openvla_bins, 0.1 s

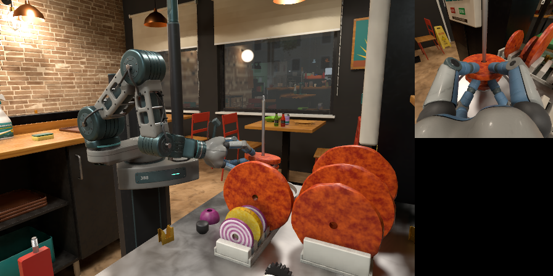R 136 64 939, 94 15 32, 7 80 -59, 32, tips 0 -26 156, 26 0 156, 0 26 155, -25 0 156. Base. Camera 382, -3 -98 -19

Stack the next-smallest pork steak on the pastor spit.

121 129 125 127 127 128 50 128 128 128 128 128 128 128 128 128 128 128 128 128 128 128
